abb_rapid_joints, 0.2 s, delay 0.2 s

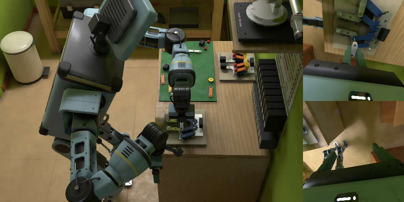R joints 105 87 -66 133 -80 101 -133, 329 -383 221, 0 0 -100, 0 -100 0, 110. L joints 108 -1 -93 88 -96 87 0, 421 -90 97, 0 0 -100, 100 0 0, 15. Torso joints 428. Base. Camera 417 -1182 1563, -7 64 -76, 100 5 -5
T_ROB_R: MoveAbsJ [105.2,87.2,-66.3,133.4,-80.2,100.9,-132.9], vmax, fine, tool0;
T_ROB_R: g_MoveTo 110.0;
T_ROB_L: MoveAbsJ [108.1,-1.0,-92.8,88.2,-96.4,87.1,-0.4], vmax, fine, tool0;
T_ROB_L: g_MoveTo 14.8;
Set_torso [427.8];
Set_base [0.0,0.0,0.0];

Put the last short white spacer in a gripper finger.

T_ROB_L: MoveAbsJ [106.5,-1.1,-94.2,87.6,-97.9,85.5,-0.6], vmax, fine, tool0;
T_ROB_L: g_MoveTo 0.0;
Set_base [-0.1,0.1,0.0];
